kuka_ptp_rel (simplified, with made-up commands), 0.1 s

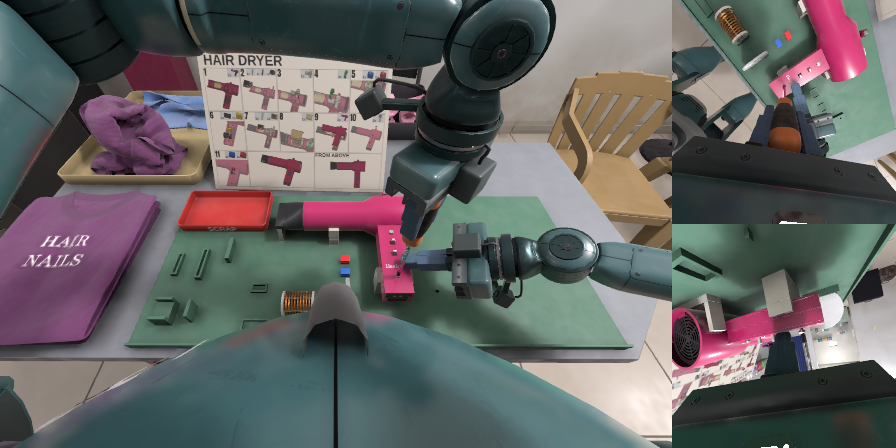R joints 60 74 -95 125 131 -17 -76, 354 -124 93, 24 86 -46, -96 27 0, 0. L joints 107 -3 -92 95 106 -86 -40, 330 -105 231, 1 0 -100, 69 -73 1, 29. Torso joints 407. Base. Head 0 52. Camera 104 0 509, 62 0 -78, 0 -100 0

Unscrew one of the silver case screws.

R: PTP_REL {A1 0.12, A2 -0.01, A3 -0.06, A4 0.03, A5 -0.10, A6 0.00, A7 0.16}
L: PTP_REL {A1 0.59, A2 0.15, A3 -0.58, A4 -0.12, A5 0.99, A6 0.61, A7 12.12}
L: GRIP(0.0)
